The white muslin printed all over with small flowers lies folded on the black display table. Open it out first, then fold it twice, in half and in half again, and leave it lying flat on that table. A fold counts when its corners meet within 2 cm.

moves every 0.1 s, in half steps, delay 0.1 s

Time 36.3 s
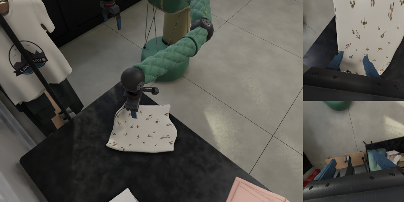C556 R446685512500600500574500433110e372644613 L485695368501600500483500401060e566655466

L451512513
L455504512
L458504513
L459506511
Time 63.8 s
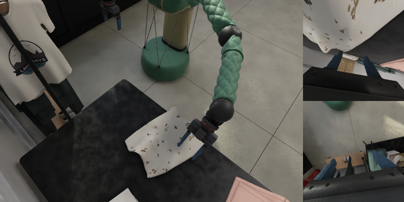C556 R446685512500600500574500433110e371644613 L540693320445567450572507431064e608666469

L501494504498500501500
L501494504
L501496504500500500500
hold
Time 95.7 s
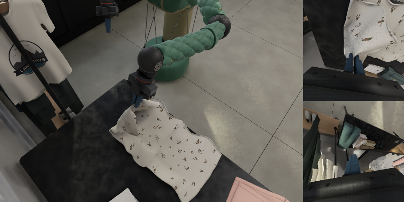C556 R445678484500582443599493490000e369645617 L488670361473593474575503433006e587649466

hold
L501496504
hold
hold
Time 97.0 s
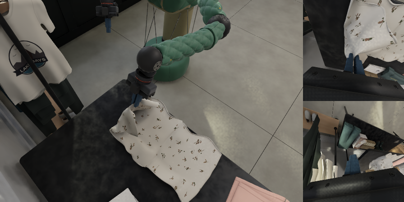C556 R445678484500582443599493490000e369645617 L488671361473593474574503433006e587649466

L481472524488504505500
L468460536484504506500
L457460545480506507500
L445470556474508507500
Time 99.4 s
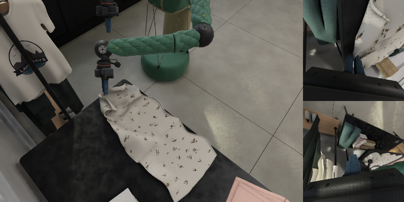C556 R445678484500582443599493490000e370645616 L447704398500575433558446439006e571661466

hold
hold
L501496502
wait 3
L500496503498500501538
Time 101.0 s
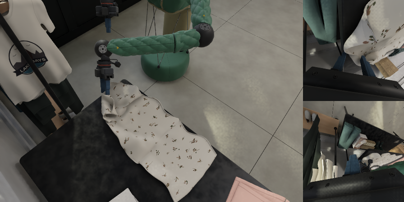C556 R445678484500582443599493490000e370645616 L447704399499574433558446439044e571661466

L498468534
L498450544500500500500
L505440546503498500503
L514422541514496504500
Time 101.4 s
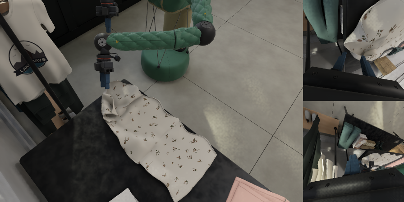C556 R445678484500582443599493490000e369645616 L447695406499575433559446439044e572657466

Re503510492 L523414533526492509505e506476500
L530410522533490514500e508474501
L532412515534488515503e508476501
L534438505536490514500
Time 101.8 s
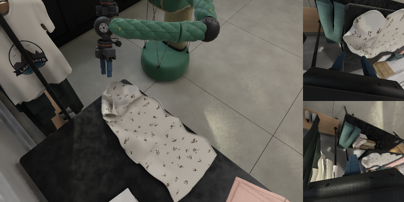C556 R445678484500582443599493490000e370646616 L452679411496586450566464434052e577652465

L533460492537490513505
L546492476536492511500
L558498460536492508503
L573500447535494507500
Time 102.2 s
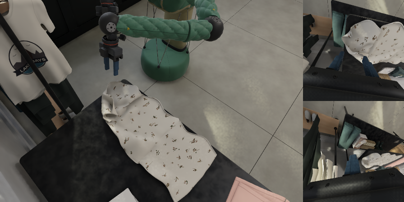C556 R445678484500582443599493490000e369645616 L461675406492596473572487432060e581652466

L573498447531494508500
L549498465518496506500e503506500
L519494489507498502500
hold
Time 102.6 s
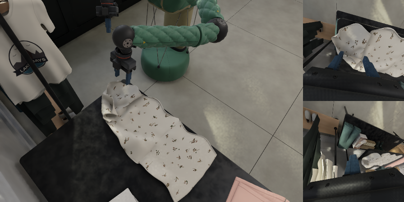C556 R445678484500582443599493490000e369645617 L472675398488598487574500433060e585653466

L498494504
L496498498500498500500
L489500478500486500500
L479502455498470501497
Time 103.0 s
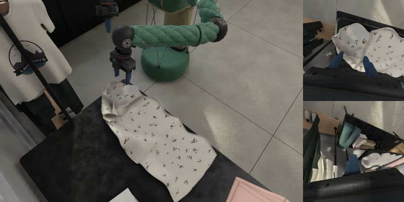C556 R445678484500582443599493490000e369645616 L471675397489599487577500436060e583653466

L471504445497462500500
L471508445497462500500
L474510449497462500500
L481514453496462501497
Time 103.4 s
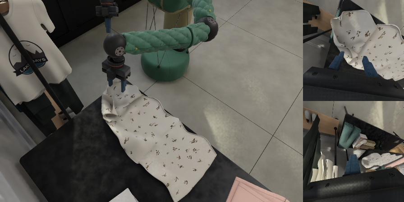C556 R445678484500582443599493490000e369645616 L465678385493598484591500459057e570652466

L482516458496460501500e423496506
L484520461497460500500
L485518468497462500500
L488522476496462498500
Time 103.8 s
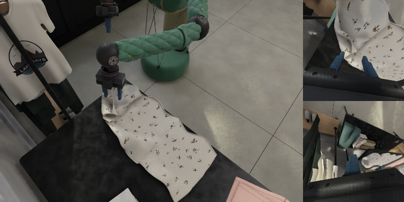C556 R445678484500582443599493490000e369645616 L462682376497598482599500485054e560651467

L491522481494460500500
L494526487496462501497
L499538493498470501500
L498552501500480500500
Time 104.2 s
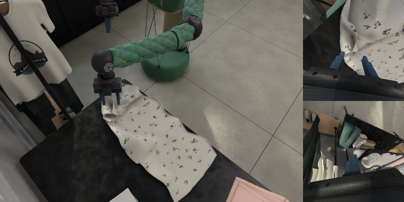C556 R445678484500582443599493490000e369645616 L460689373502598480599500511054e554653468

L500560503499490498500
L500556503497496500500
L501546504e477526504
L501532504e474514504
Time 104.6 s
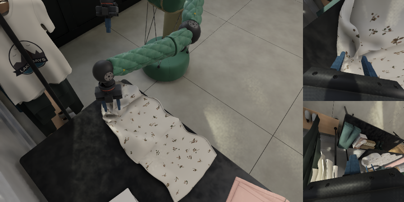C556 R445678484500582443599493490000e369645616 L460701372504598479599500516051e554659467

L501516504e473510505
hold
L500496503
L498494504500500500480
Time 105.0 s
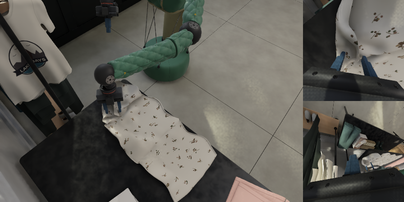C556 R445678484500582443599493490000e369645616 L460704372503598479599500515051e555660467

hold
hold
hold
hold
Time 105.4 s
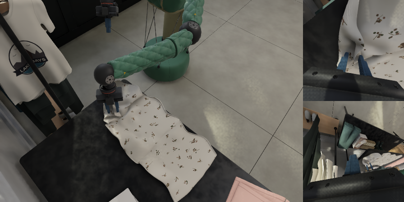C556 R445678484500582443599493490000e369645616 L460704372503598479599500516031e555660467

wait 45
L500496503500500500490
L501496504500500500490
L501496504500500500490
hold
L500496503500500500490
L500496503500500500490
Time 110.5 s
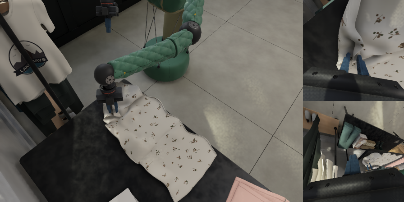C556 R445678484500582443599493490000e369645616 L460704372503598479599500516011e555660467

hold
hold
L501496504500500500495
L501496504500500500495
hold
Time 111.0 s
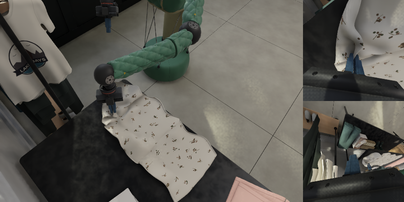C556 R445678484500582443599493490000e369645616 L460704372504598480599500516004e555660467

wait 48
L500494503
hold
hold
hold
hold
hold
hold
L501494504
hold
hold
hold
L497482505
L490466506
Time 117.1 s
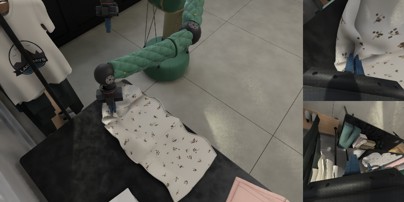C556 R445678484500582443599493490000e369645616 L460703373504598480599500516004e554659467

L480450507499500498500
L471444509499500496500
L461442510498500489500
L455452512497500481500
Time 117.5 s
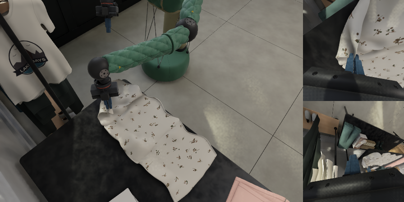C556 R445678484500582443599493490000e369645616 L455693373507598479599496515004e546654469

L454460514499500480500
L462472511500500484500
L481482509
L495492507497500497500
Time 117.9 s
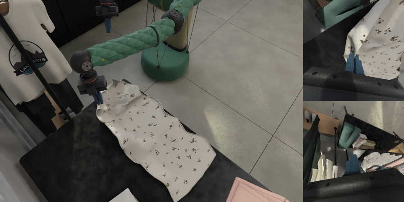C556 R445678484500582443599493490000e370645616 L447688375517596479598486515004e530648474

hold
R503496503 L501498507
hold
R498498504 L500496506
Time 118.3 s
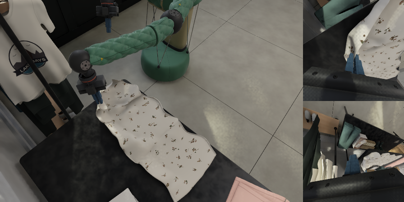C556 R445678484500582443599493490000e370645616 L447688375517596478598486515004e530649474

hold
hold
R501496502 L502496506
hold
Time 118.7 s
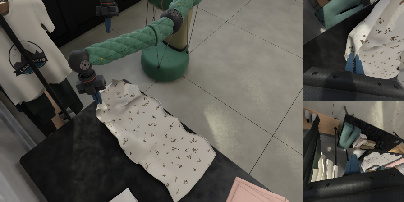C556 R445678484500582443599493490000e370645616 L447688375517596478598486516004e530649474

L494500508498506501500
L476506512495514504500
L462516517492522507500
L455524521489528509500e492524499
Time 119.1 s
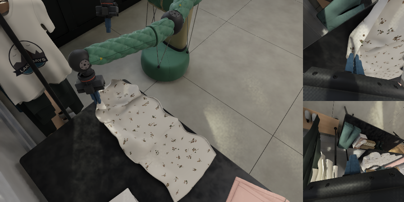C556 R445678484500582443599493490000e370645616 L442690376513596474599489507004e532651473

L455532521491530511500
L456536520492528512500
L459544520495524512500
L465546517496520511500
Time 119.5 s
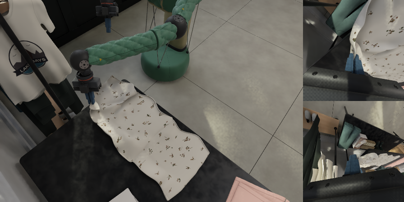C556 R445678484500582443599493490000e369645616 L433698379500595467599496489004e537656472

L472542516497514508500
L481536514
L489522509500502503516
hold
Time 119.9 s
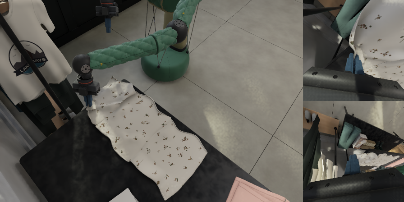C556 R445678484500582443599493490000e369645616 L429706381494594466598500482008e538661471

hold
hold
L501496504500500500514
L501492504
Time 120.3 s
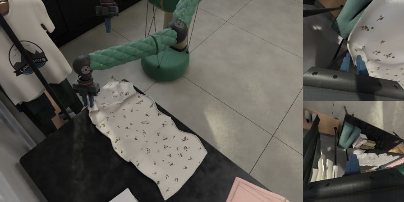C556 R445678484500582443599493490000e369645616 L429706382494594467598500482034e538662471

L501486504
L501480502
L500470506
L498458513e472482508
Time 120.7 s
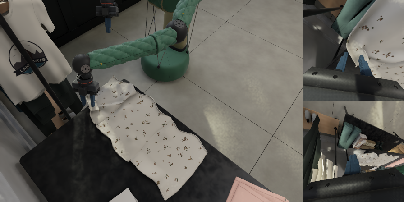C556 R445678484500582443599493490000e369645616 L429703382494594467598500482034e538660471

L501442520500500500503
L508426525500502500500
L527418525502508499496
L554416519506518498500
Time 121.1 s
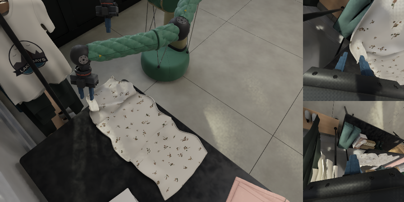C556 R445678484500582443599493490000e369645616 L431690386494594467598500480037e542654470

L579426508509524498489
L595440500507524499500e566486485
R501498502 L606454491506522498486e570490487
L609466482506518498500e569494491
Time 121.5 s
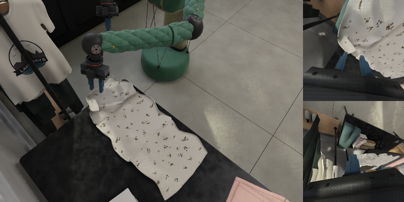C556 R445678484500582443599493490000e370645616 L449678385490596472593500464037e561650467

R500496503 L608478478506516498500
L615486474504514499494
L588492482504512499500
L547492491
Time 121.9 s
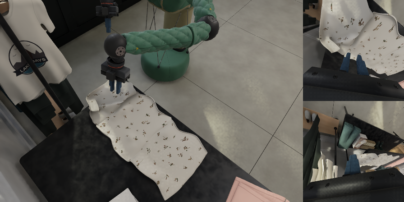C556 R445678484500582443599493490000e369645616 L470675380488596477589500455020e578651465

hold
hold
R498498504
hold
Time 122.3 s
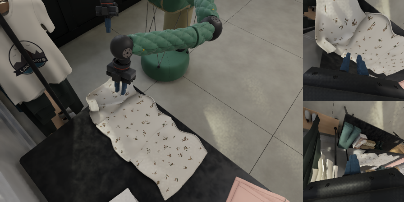C556 R445678484500582443599493490000e369645616 L471675380488597477589500454020e578651465

R503496503 L516496494497498500497
L538498477
L556500464497496500500
L560502459497494500496
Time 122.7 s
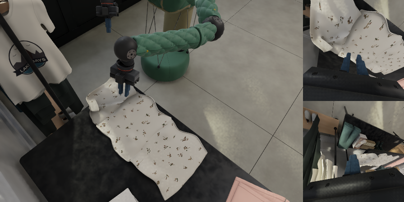C556 R445678484500582443599493490000e369645616 L478676376489596476590500456017e582651466

L560504459496494498494e502502499
L558504457496494498500e504498502
R499496477498498501500 L557506459496494498500
R499498435 L556508457494496500500
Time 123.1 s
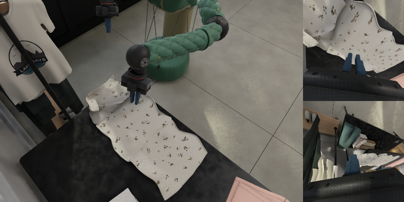C556 R445678483500582442599493490000e370645616 L489677367491596473591498460011e587651466

R500502399498496504500e548510421 L559514455496494498497
R500504387498494504500e554504419 L556516454497494500500
R498502385495494504500 L553516457497494500500
R498502391495496504500 L554516458494494500500
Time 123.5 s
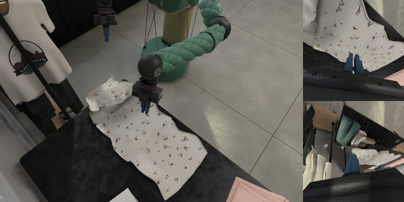C556 R444679461500581442600495494000e379645601 L501682356492595471593497463007e589653466

R501504391495496504500 L553516460494494500494e485506497
R501508391495496504500 L551518458496496498500
R502512390495496504500 L549520455
R502512390495496504500e588520413 L546526455497498500500
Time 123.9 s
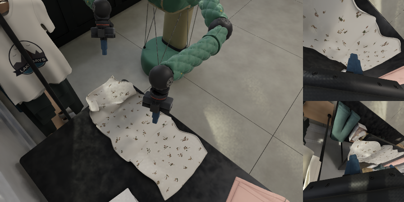C556 R445681437500580440600498497000e392648586 L512686347493595468594495466000e590653466

R502514390495496504500e595518415 L541530456
R504514388495496504500 L540532460
R504520391 L532534467
R505530393 L526538472
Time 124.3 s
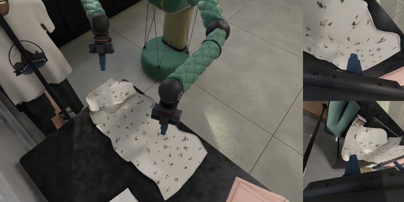C556 R446685414501579439600499500000e411650570 L520694338493594468594495467000e588656466

R505544411 L516538481
R505560435 L509536492
R501568462 L504532502
R500568484 L500528506
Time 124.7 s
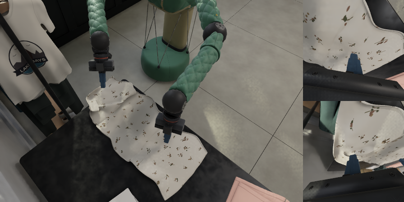C556 R446698399501579439600499500000e430658559 L522703335493594468594495467000e586659466

R500556497e551536480 L500524506
R500542503498500501500 L500518503
R501522504 L501512504
hold
